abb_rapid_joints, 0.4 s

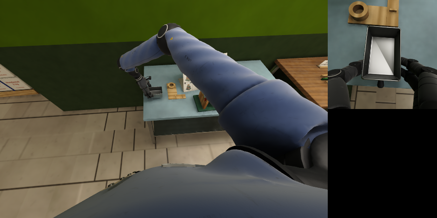R joints 85 -6 -134 54 -73 12 -21, 867 -45 53, -4 -40 -91, -99 11 0, 84, tips 0 -55 177, 15 51 178, -15 51 178. Torso joints 924. Base. Camera 129 -16 892, 53 -11 -84, -20 -98 0
MoveAbsJ [85.5,-5.8,-134.4,54.2,-73.4,12.2,-20.9], vmax, fine, tool0;
g_MoveTo 83.6;
Set_thumb [0.0,-54.9,176.6];
Set_index [15.2,51.2,177.9];
Set_middle [-15.2,51.2,178.1];
Set_torso [924.4];
Set_base [0.0,0.0,0.0];

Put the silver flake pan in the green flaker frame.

MoveAbsJ [88.2,-3.0,-133.1,63.7,-73.1,8.6,-19.0], vmax, fine, tool0;
g_MoveTo 68.6;
Set_thumb [0.0,-25.6,171.7];
Set_index [15.2,26.5,174.0];
Set_middle [-15.2,27.5,175.1];
